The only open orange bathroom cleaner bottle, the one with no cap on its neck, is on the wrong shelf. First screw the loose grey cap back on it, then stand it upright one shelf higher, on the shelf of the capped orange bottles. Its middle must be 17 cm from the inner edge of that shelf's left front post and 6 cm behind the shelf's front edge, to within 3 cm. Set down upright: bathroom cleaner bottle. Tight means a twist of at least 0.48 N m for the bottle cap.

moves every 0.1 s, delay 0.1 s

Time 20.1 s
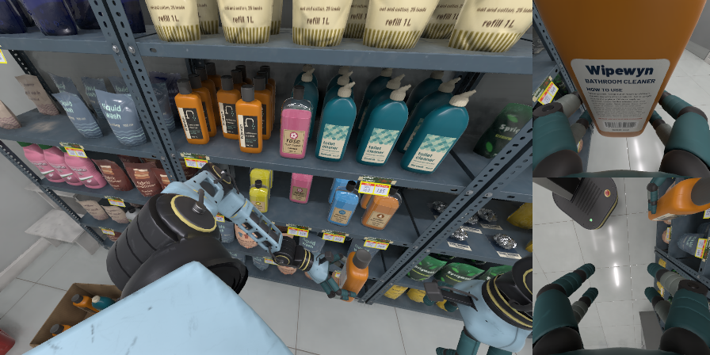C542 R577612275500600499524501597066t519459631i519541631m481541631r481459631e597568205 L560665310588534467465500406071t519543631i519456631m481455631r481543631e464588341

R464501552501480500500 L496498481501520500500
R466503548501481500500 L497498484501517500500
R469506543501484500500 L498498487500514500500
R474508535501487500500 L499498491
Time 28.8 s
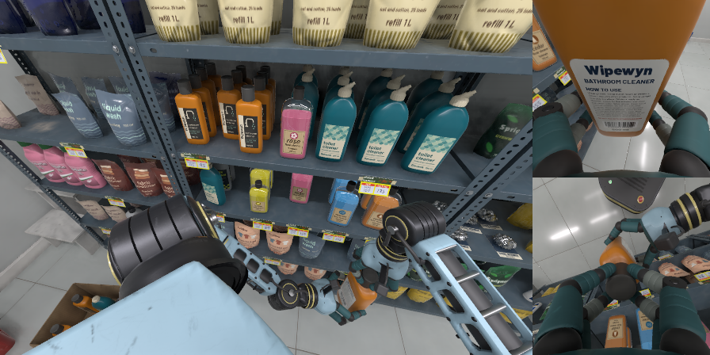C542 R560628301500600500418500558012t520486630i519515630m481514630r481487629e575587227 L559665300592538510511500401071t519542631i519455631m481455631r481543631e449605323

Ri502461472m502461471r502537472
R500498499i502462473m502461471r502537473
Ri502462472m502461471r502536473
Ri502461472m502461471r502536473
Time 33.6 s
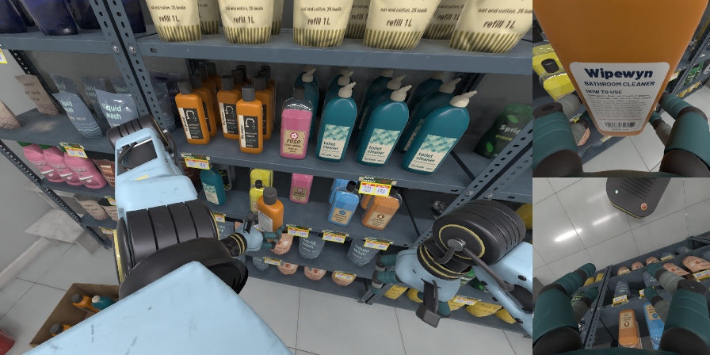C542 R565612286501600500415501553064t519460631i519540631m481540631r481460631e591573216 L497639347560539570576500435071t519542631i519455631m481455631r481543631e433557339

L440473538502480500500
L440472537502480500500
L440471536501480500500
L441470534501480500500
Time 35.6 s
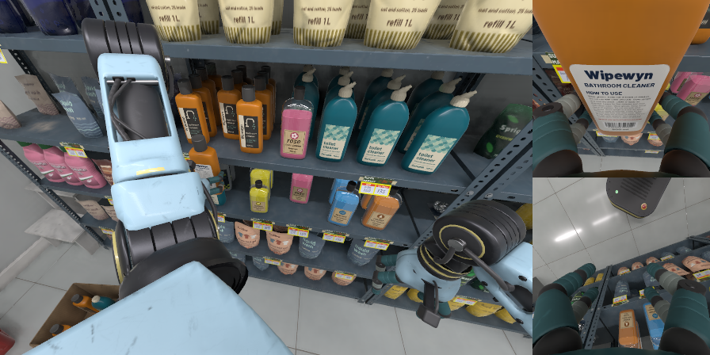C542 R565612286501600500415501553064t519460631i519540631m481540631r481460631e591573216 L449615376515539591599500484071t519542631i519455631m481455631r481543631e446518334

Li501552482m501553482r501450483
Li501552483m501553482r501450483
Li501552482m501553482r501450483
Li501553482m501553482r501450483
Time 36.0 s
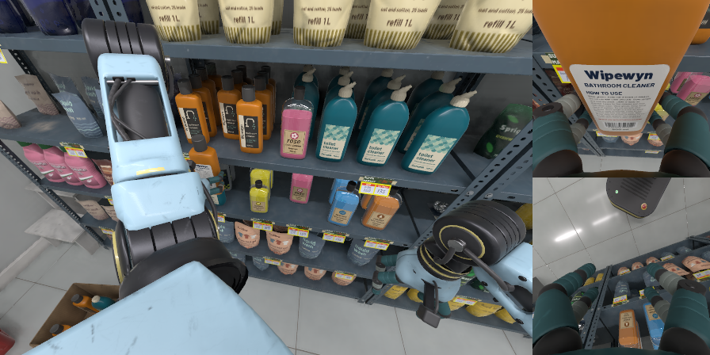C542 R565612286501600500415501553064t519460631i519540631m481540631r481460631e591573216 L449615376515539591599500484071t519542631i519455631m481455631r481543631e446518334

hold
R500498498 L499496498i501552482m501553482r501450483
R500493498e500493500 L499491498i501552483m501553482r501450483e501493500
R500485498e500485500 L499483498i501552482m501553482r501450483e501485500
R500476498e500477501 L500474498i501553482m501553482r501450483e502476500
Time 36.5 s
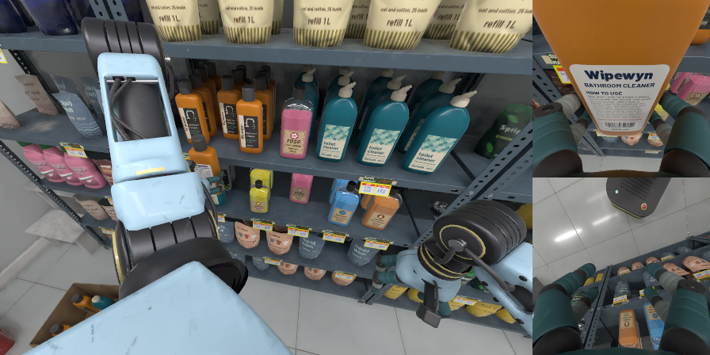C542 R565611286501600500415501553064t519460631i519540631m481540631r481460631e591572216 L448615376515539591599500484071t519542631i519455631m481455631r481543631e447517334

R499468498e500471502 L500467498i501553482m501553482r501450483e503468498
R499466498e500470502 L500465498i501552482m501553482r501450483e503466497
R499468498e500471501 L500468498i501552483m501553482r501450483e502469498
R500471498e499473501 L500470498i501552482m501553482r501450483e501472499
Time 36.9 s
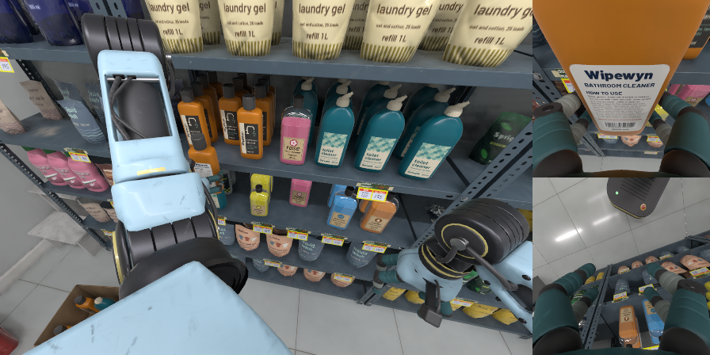C542 R565610286501600500415501553064t519460631i519540631m481540631r481460631e591572216 L449614376515539591599500484071t519542631i519455631m481455631r481543631e447517334

R500472498e499473501 L500472498i501553482m501553482r501450483e500473500
R500473498e499473501 L500471498i501553482m501553482r501450483e500473500
R500472498e499472501 L499471498i501552482m501553482r501450483e500472500
R500472498e499472501 L499471498i501552483m501553482r501450483e500472500
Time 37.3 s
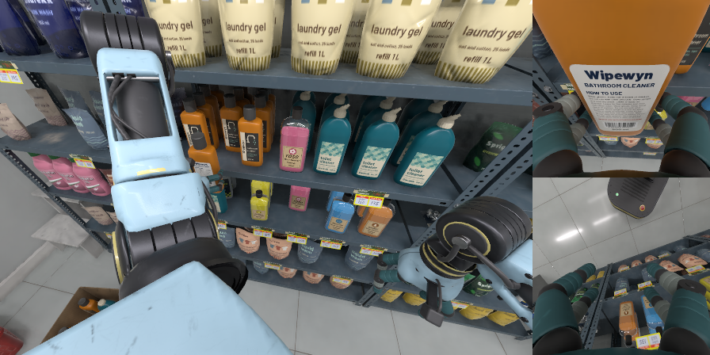C542 R565610286501600500415501553064t519460631i519540631m481540631r481460631e591572216 L449613376515539591599500484071t519542631i519455631m481455631r481543631e448516333

R500473498e499473501 L499471498i501552482m501553482r501450483e500473500
R500474498e499473501 L500473498i501553482m501553482r501450483e499474501
R499478498e499475500 L500477498i501553482m501553482r501450483e497478503
R499485498e499481500 L500484497i501552482m501553482r501450483e496486504
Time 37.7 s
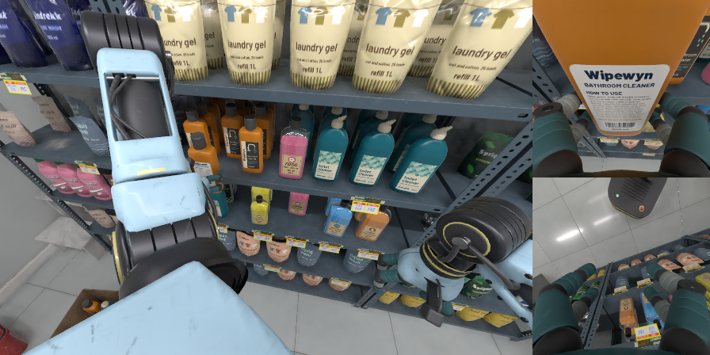C542 R565610286501600500415501553064t519460631i519540631m481540631r481460631e591572216 L448613376515539591599500484071t519542631i519455631m481455631r481543631e448516333

Li501552483m501553482r501450483
Li501552482m501553482r501450483
Li501553482m501553482r501450483
Li501553482m501553482r501450483
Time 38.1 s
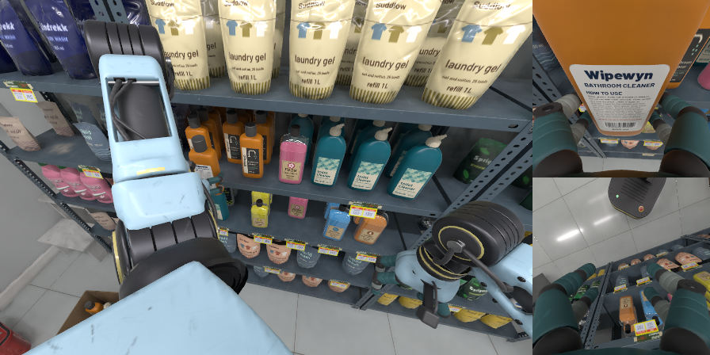C542 R565612286501600500415501553064t519460631i519540631m481540631r481460631e591573216 L449616375515539591599500484071t519542631i519455631m481455631r481543631e447519335

L500497498i501552482m501553482r501450483
Li501552483m501553482r501450483
Li501552482m501553482r501450483
L502498506i501552482m501553482r501450483
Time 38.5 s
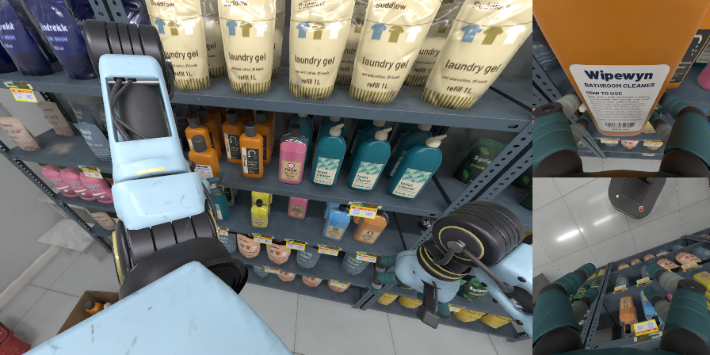C542 R565612286501600500415501553064t519460631i519540631m481540631r481460631e591573216 L449615375515539591599500484071t519542631i519455631m481455631r481543631e447518334

R500499498 L505498516500501500500i501552482m501553482r501450483
L508499529499501501500i501552482m501553482r501450483
L511500537498502501500i501552482m501553482r501450483
L513500543i501552482m501553482r501450483
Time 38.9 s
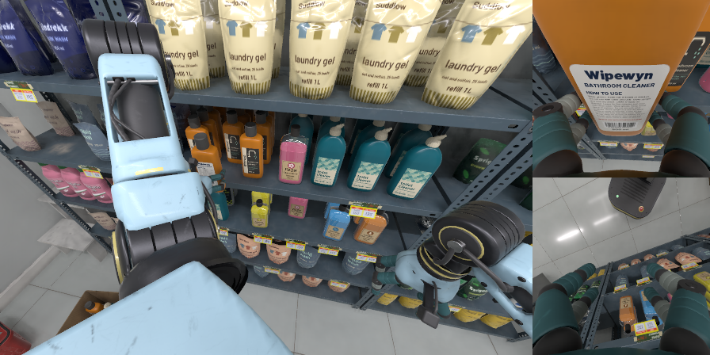C542 R565612286501600500415501553064t519460631i519540631m481540631r481460631e591573216 L450616380515539591599501483071t519542631i519455631m481455631r481543631e447518334

L513499546498502500500i501552482m501553482r502450483
L513499545i502552483m501553482r502450483
L512498542499502500500i502552482m502553482r502450483
L510499536i502552482m502553482r502450483
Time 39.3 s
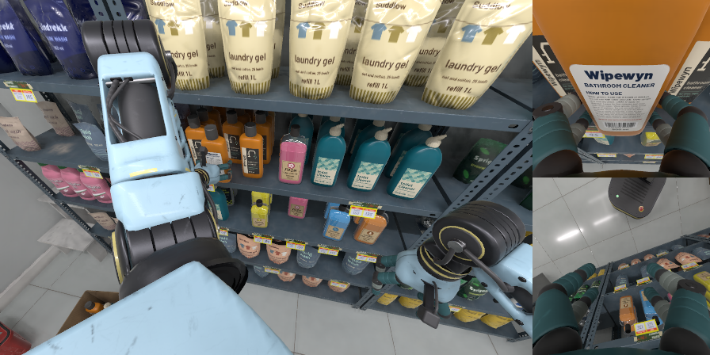C542 R565612286501600500415501553064t519460631i519540631m481540631r481460631e591573216 L454617394517541590598501481071t519542631i519455631m481455631r481543631e447518334

L509500530499501501500i502552482m502553482r502450483
L506503520i502552482m502553482r502450483
L503507510i502552483m502553482r502450483
L501507503i502552483m502553482r502450483
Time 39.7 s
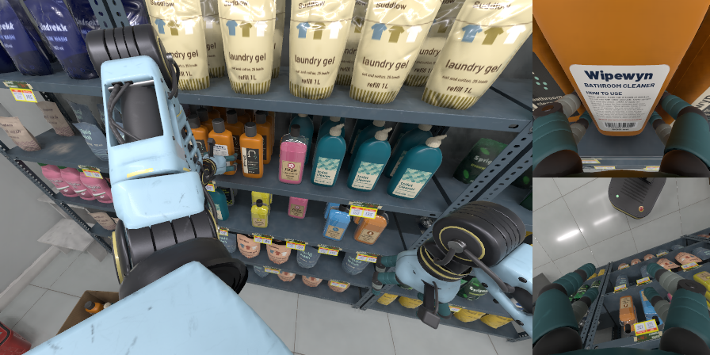C542 R565612286501600500415501553064t519460631i519540631m481540631r481460631e591573216 L457618406517542589598501480071t519542631i519455631m481455631r481543631e447521336

Li502552482m502553482r502450483
Li502552482m502553482r502450483
Li502552483m502553482r502450483
Li502552483m502553482r502450483
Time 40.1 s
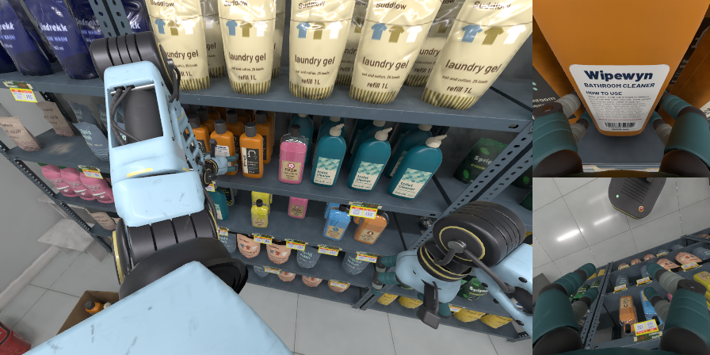C542 R565612286501600500415501553064t519460631i519540631m481540631r481460631e591573216 L457620407517542589598501480071t519542631i519455631m481455631r481543631e446522337

Li502552483m502553482r502450483
L500499498t499468495i502548486m502549485r502454486
Lt500485500i501523498m501523498r501478498
Lt500501500i500499500m500499500r500501500
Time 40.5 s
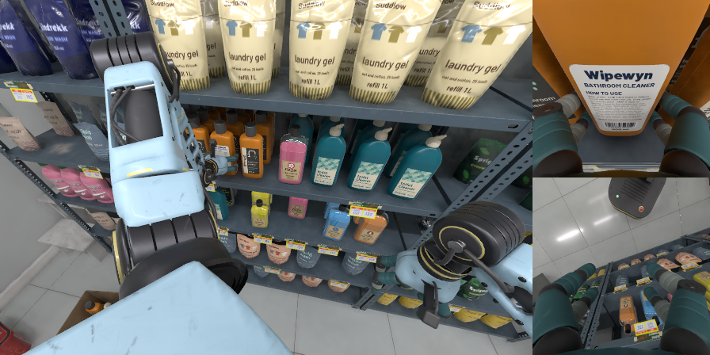C542 R565612286501600500415501553064t519460631i519540631m481540631r481460631e591573216 L457620407517542589598501480071t519543631i519455631m481455631r481543631e446522337

Lt500502500i500497500m500497500r500503500
Lt500504500i500496500m500496500r500504500
Lt500509500i500493500m500493500r500508500
Li500493500m500493500
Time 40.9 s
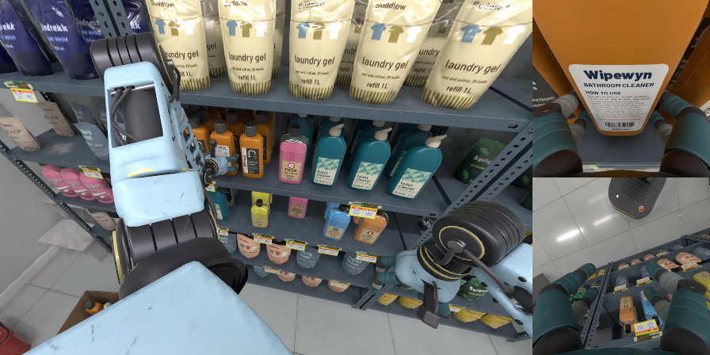C542 R565612286501600500415501553064t519460631i519540631m481540631r481460631e591573216 L457620407517542589598501480079t519546631i519451631m481451631r481547631e446523337

Lt500505500i500497500m500497500r500504500
Lt500501500
Li500502500m500501500
Li500501500m500501500
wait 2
L498497488
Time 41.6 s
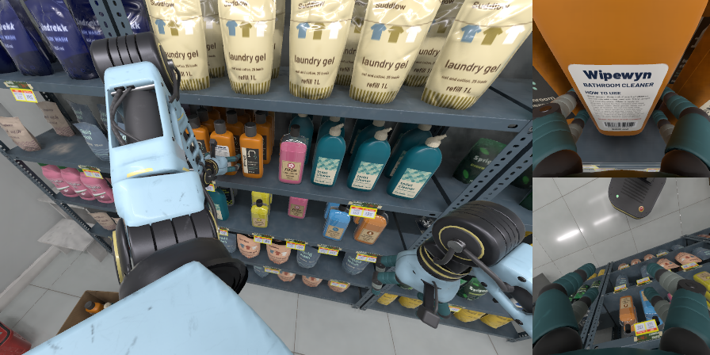C542 R565612286501600500415501553064t519460631i519540631m481540631r481460631e591573216 L457620407517542589598501480089t519553631i519448631m481448631r481552631e446522337

L495496477
L493494465
L491493457
L490492451
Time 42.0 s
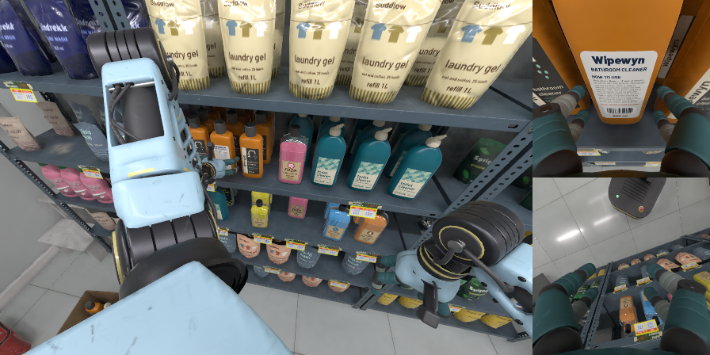C542 R565612286501600500415501553064t519460631i519540631m481540631r481460631e591573216 L456618399517542589598501480089t519553631i519448631m481448631r481552631e447520335

L489492447
L489492447
L489492449
L490493454
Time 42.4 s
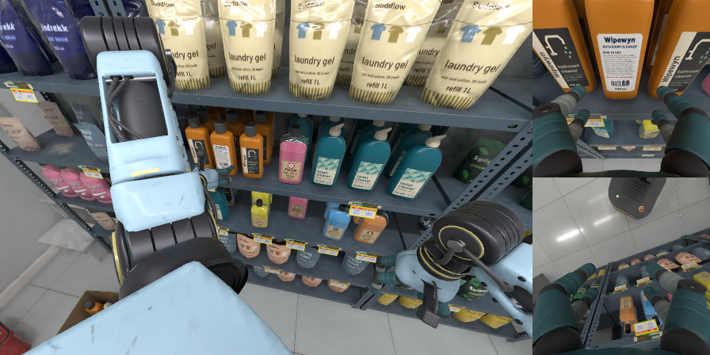C542 R565612286501600500415501553064t519460631i519540631m481540631r481460631e591573216 L453616385517542589598501480089t519553631i519448631m481448631r481552631e448517334

L492494461
L494496473
hold
L498498493
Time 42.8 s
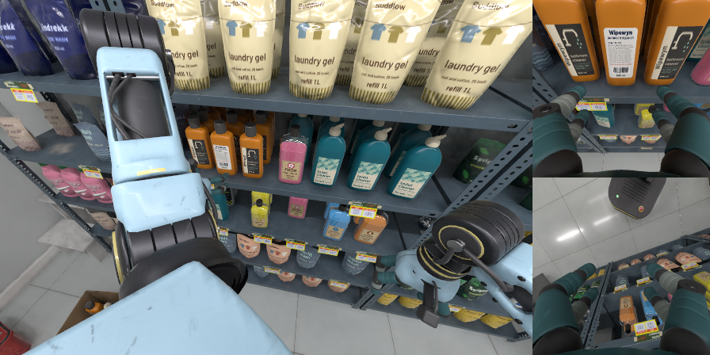C542 R565612286501600500415501553064t519460631i519540631m481540631r481460631e591573216 L450615374517542589598501480089t519553631i519448631m481448631r481552631e448516334

hold
hold
L500499498
hold
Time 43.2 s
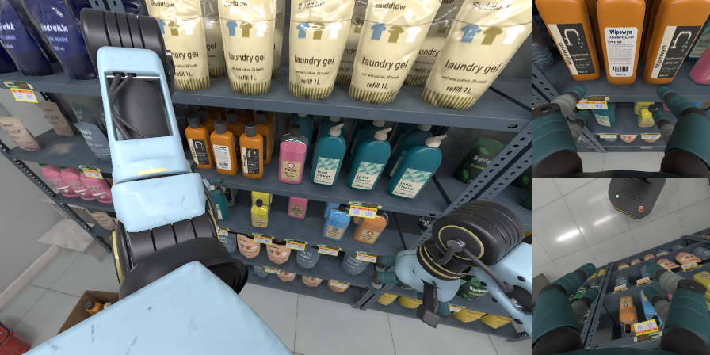C542 R565612286501600500415501553064t519460631i519540631m481540631r481460631e591573216 L450614373517542589598501480089t519553631i519448631m481448631r481552631e448516333

hold
hold
hold
hold
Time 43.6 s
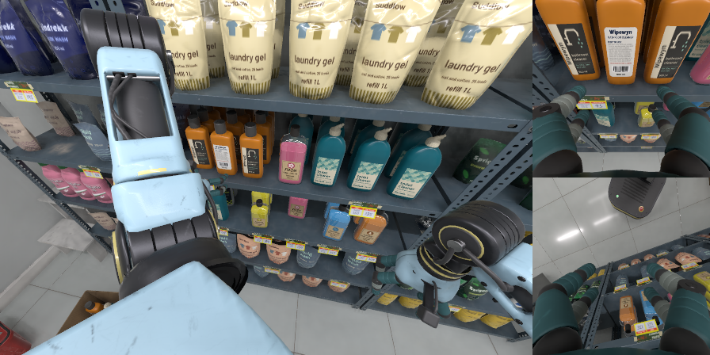C542 R565612286501600500415501553064t519460631i519540631m481540631r481460631e591573216 L450614373517542589598501480089t519553631i519448631m481448631r481552631e448516333

done
